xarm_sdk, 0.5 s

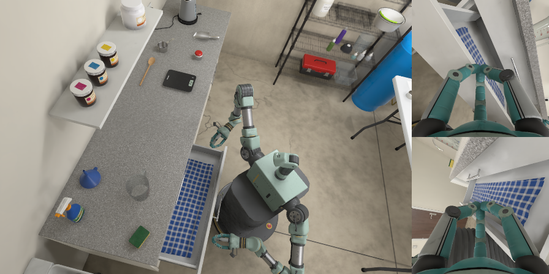R 167 -424 861, 92 28 -28, -27 -8 -96, 0, tips 0 -7 146, 6 4 147, -7 4 147. L 459 78 753, 75 -61 -25, 19 -16 97, 0, tips 0 7 147, 7 -4 148, -6 -4 148. Camera 765 154 2348, -34 -38 -86, -84 53 10
right.set_servo_cartesian([167.1, -424.1, 861.3, -106.4, 0.1, -73.3])
right.set_gripper_position(0)
right.move_thumb(0.0, -7.2, 146.5)
right.move_index(6.1, 4.0, 147.0)
right.move_middle(-6.8, 4.1, 147.2)
left.set_servo_cartesian([459.1, 78.2, 753.5, 104.4, -0.1, 50.6])
left.set_gripper_position(0)
left.move_thumb(0.0, 7.2, 147.4)
left.move_index(6.6, -3.8, 147.6)
left.move_middle(-6.2, -3.7, 147.8)

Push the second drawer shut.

right.set_servo_cartesian([158.3, -429.9, 873.8, -106.0, 0.3, -73.0])
right.move_thumb(0.0, -3.1, 144.3)
right.move_index(0.7, 1.0, 144.3)
right.move_middle(-1.4, 1.2, 143.7)
left.set_servo_cartesian([447.8, 88.2, 698.5, 104.3, -0.1, 50.3])
left.move_thumb(0.0, 3.2, 144.4)
left.move_index(0.1, -0.2, 144.3)
left.move_middle(0.8, -0.7, 143.8)
